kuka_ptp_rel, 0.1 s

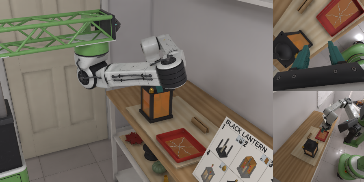R joints 65 102 -78 134 -89 84 105, 667 6 301, 29 1 -96, -55 -82 -17, 50. Torso joints 439. Base. Camera -63 -1167 949, 41 80 -44, 89 -46 -1

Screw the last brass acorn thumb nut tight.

END
